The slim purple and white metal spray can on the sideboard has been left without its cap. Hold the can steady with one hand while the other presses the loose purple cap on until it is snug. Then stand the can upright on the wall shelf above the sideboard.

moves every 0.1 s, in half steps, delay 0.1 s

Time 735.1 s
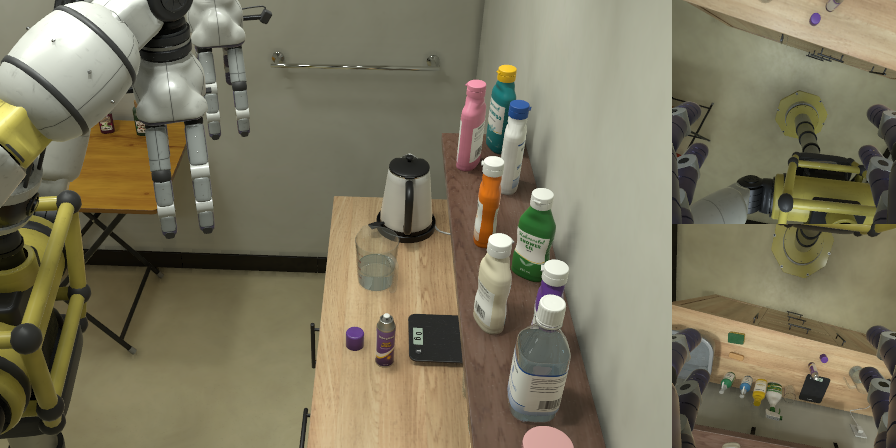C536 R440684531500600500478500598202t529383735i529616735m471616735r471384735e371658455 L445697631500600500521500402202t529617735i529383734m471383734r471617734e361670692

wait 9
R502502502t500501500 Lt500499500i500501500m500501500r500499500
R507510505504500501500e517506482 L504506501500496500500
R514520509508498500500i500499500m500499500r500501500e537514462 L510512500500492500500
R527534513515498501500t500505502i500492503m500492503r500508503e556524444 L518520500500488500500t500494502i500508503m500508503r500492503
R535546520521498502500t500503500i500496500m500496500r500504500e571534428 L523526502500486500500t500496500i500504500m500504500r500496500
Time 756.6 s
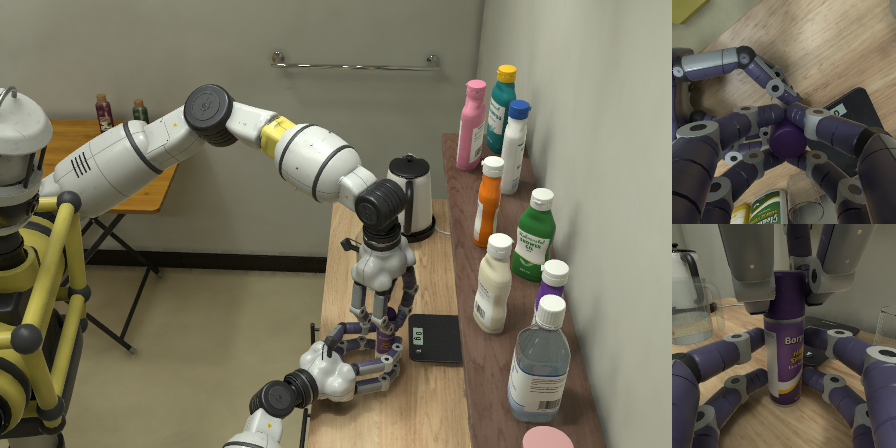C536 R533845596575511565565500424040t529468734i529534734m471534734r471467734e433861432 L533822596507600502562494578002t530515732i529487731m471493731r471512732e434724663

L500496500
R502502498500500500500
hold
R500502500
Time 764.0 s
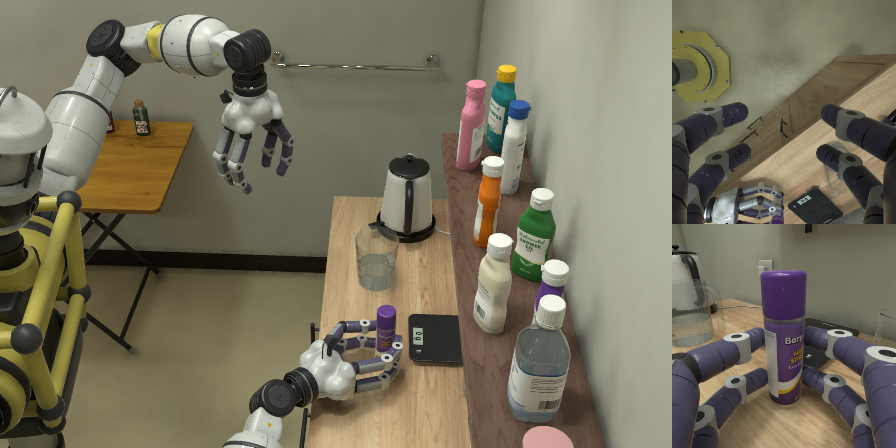C536 R533842596575511565565500424040t530468734i529534734m471534734r471467734e434860433 L453775683500600500570500571089t530557735i529443735m471443735r471558734e357718746

R500446500500502500500
R498436502500506500500e526472515
R495430505500510500500
R495428505500512500500e526478538 L498500502
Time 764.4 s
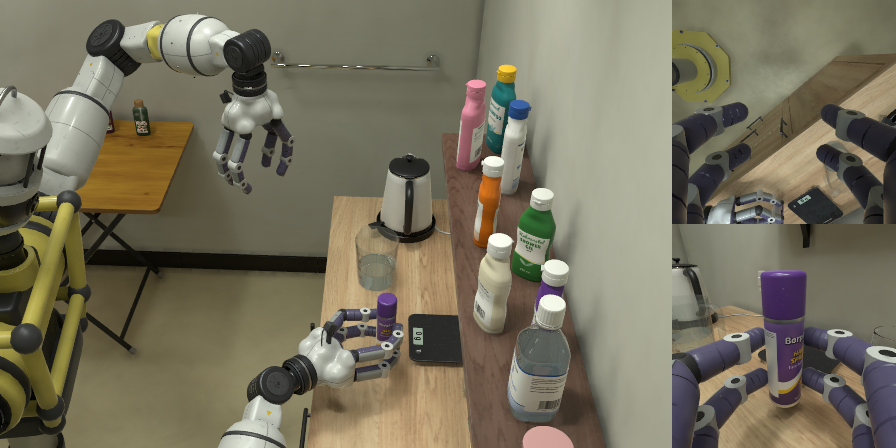C536 R533830596577511563563500422040t530468734i529534734m471534734r471467734e439855435 L453775683500600500570500571089t530557735i529443735m471443735r471558734e357718746

R491430508500514500500
R491430508500514500500e526480550 L500500500
R490432510500514500500
R489430508500514500500e523478554
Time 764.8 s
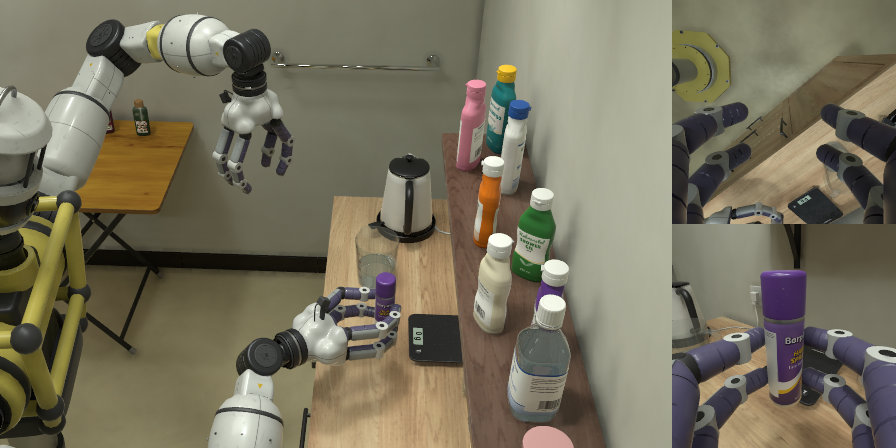C536 R532815597583511555556500417040t530468734i529534734m471534734r471467734e444851444 L453776683500600500570500571089t530557735i529443735m471443735r471558734e357718746

R487430509500514500500
R491430508500516500500e524472558
R496432509500516500500
R496428511500514500500e525464562
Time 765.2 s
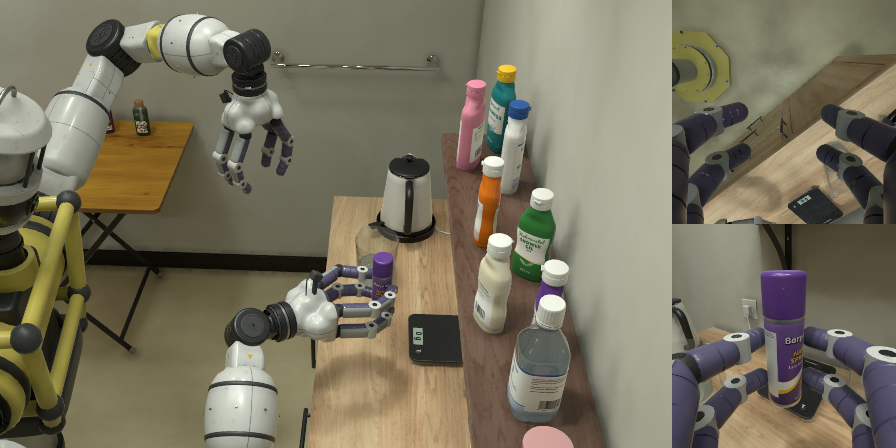C536 R530801598587512547547500412040t530468734i529534734m471534734r471467734e449845456 L453775683500600500570500571089t530557735i529443735m471443735r471558734e357718746

R496428509500514500500
R497430507500516500500e523460561
R500432508500514500500
R502428510500514498500e521452561
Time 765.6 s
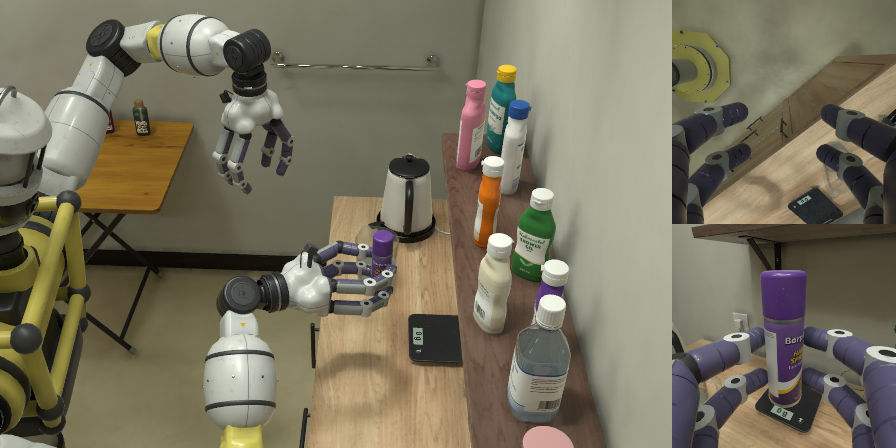C536 R529784599592512537538500407040t530468734i529534734m471534734r471467734e453837468 L453776683500600500570500571089t530557735i529443735m471443735r471558734e357718746

R502430510500514500500t500518494i500474491m500474492r500526490
R504430509500516500500e516448560
R504430509500514498500
R504430509500514498500e512444557
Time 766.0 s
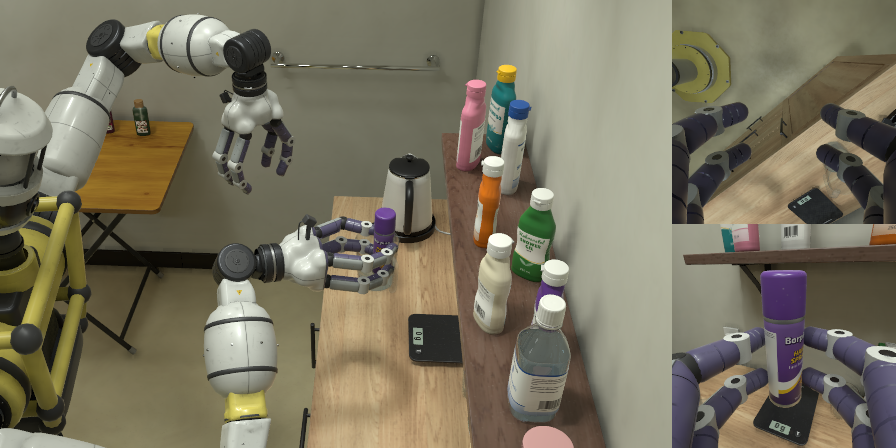C536 R530772601595512529529500404040t530468734i529534734m471534734r471467734e457826480 L453775683500600500570500571089t530557735i529443735m471443735r471558734e357718746

R502432510500514500500
R502430512502514500500e509442555
R504432511500514500500
R506432509500514498500
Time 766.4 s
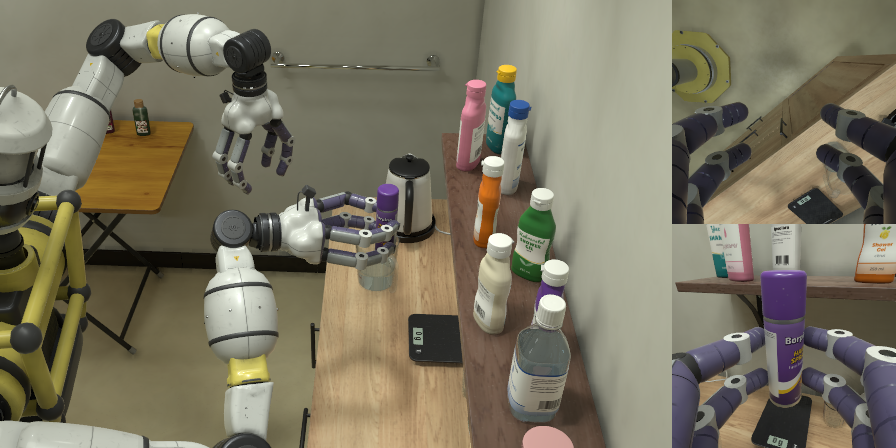C536 R531755602598512518518500402040t530468734i529534734m471534734r471467734e459814492 L453776683500600500570500571089t530557735i529443735m471443735r471558734e357718746

R504430511500514498500e502440549
R506428511502512498500
R508426511502512498500e499432545
R510430510500512498500
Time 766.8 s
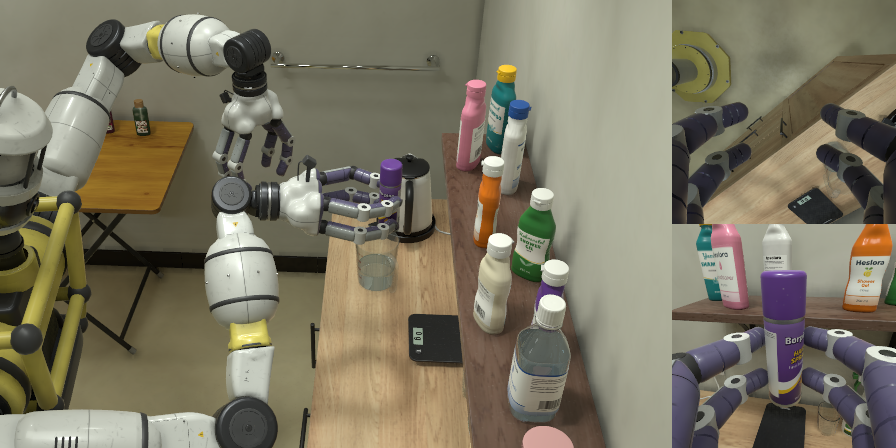C536 R533742604599512510510500400040t530468734i529534734m471534734r471467734e459801503 L453775683500600500570500571089t530557735i529443735m471443735r471558734e357718746

R516430509500514498500
R518434511500512498500e492436540
R524444509500510498500
R534454505502506498500
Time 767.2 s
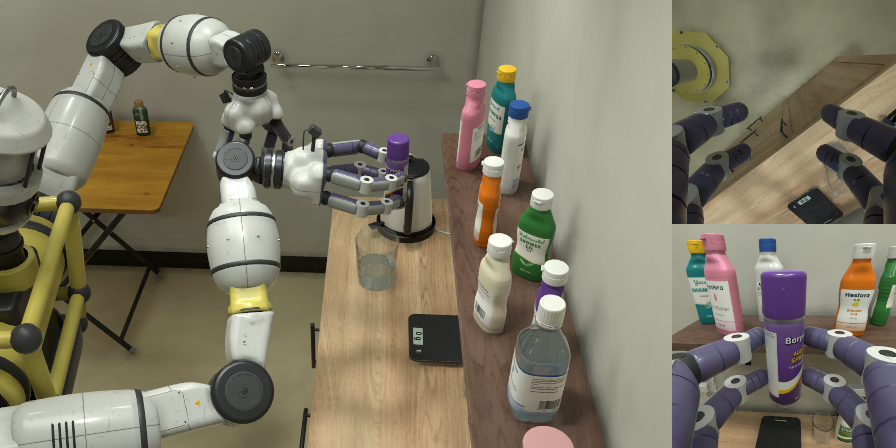C536 R537728605599512499499500400040t530468734i529534734m471534734r471468734e457787512 L453776683500600500570500571089t530557735i529443735m471443735r471558734e357718746

R540466504 L500500500
R541476502e501480496
R535484503 Le498504502
R527488503e503492493
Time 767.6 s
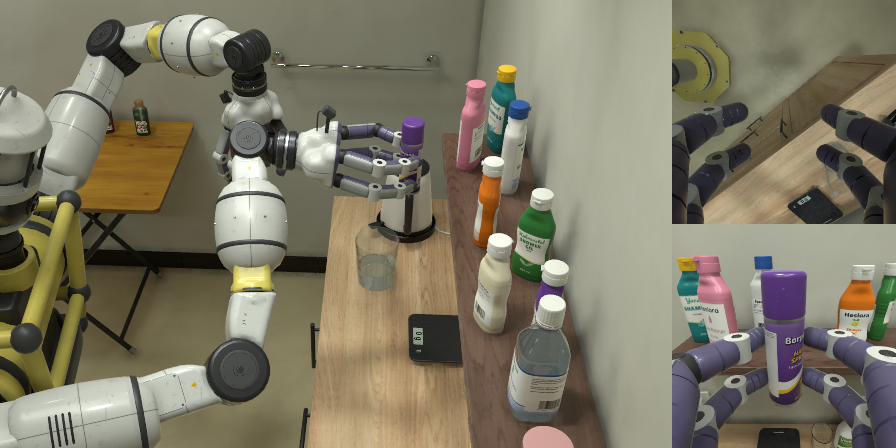C536 R545720606599512497497501400040t530468734i529534734m471534734r471468734e456780514 L453775683500600500570500571089t530557735i529443735m471443735r471558734e357717747

Le500512500
R506494501499498496500
hold
hold
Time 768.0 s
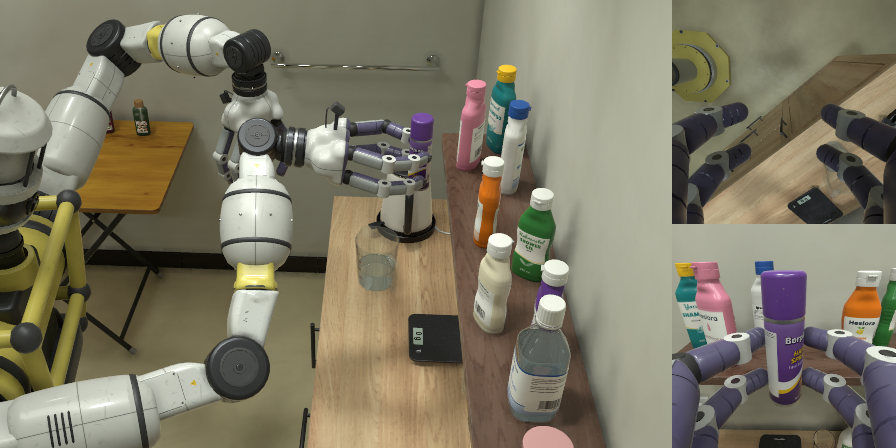C536 R547720606599511498497500400040t530468734i529534734m471535734r471468734e456781514 L453775683501600500570500571089t530557735i529442735m471443735r471558734e357719747

R508502498e503496493
R518502496 Le500500500
R531502494e503494493
R539510492 Le500508498
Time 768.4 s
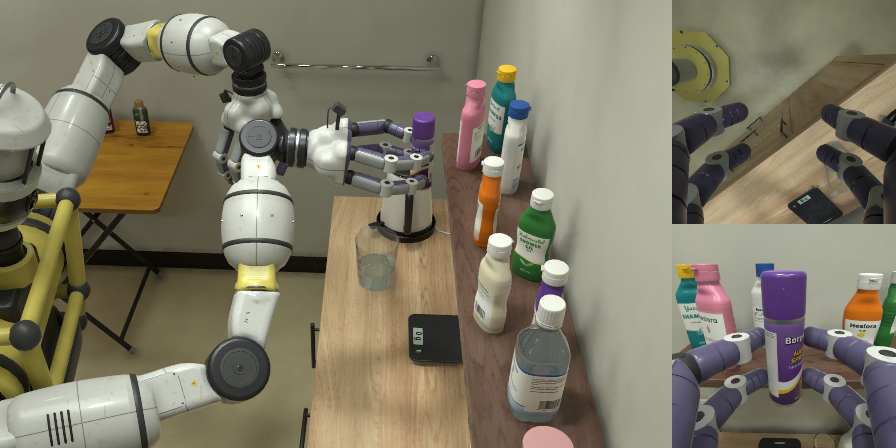C536 R550720606599511498498500400040t530468734i529534734m471535734r471468734e456781513 L452776683500600500570500571089t530557735i529442735m471443735r471558734e357718747

R544496493e503490493
R543508491500502500500 Le500510498
R544496495e503488495
R542512494
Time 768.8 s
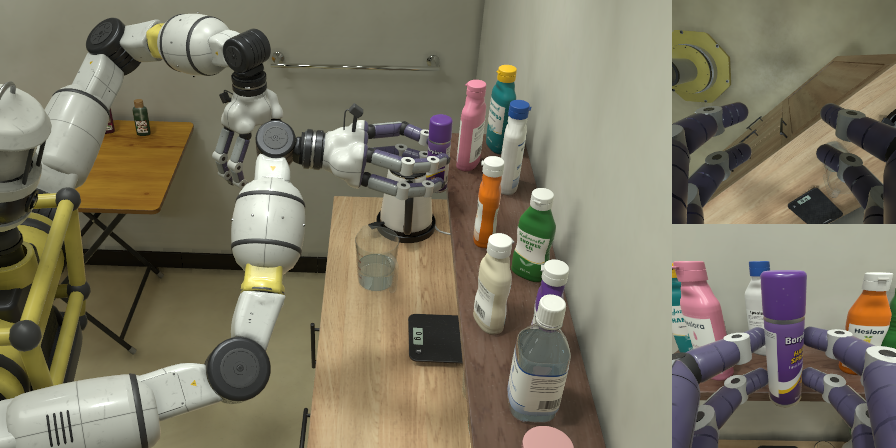C536 R560721604599511496496500400040t530468734i529534734m471535734r471468734e456779513 L452776683500600500570500571089t530557735i529442735m471443735r471558734e357719747

R542500496
R541504492
R542504494500500500500
R544508495
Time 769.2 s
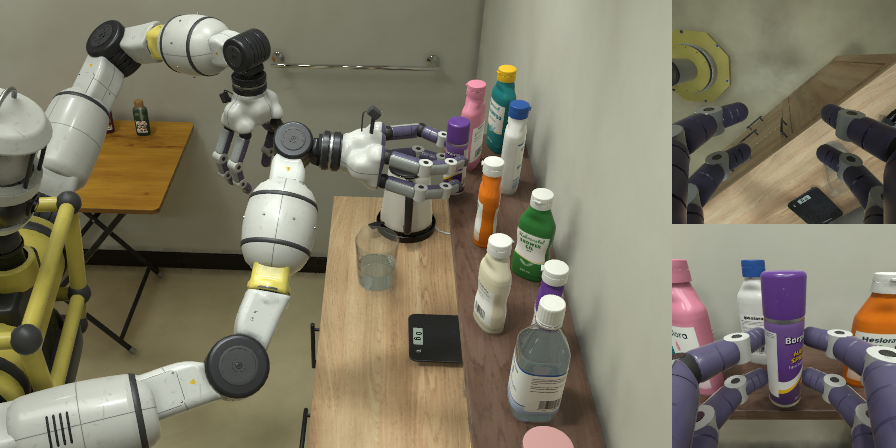C536 R568721603599511496496500400040t530468734i529534734m471535734r471468734e456777513 L452775683500600500570500571089t530557735i529442735m471443735r471558734e357719747

R540512496e501494496
R534514497 Le500500502
R526518497
R518512500
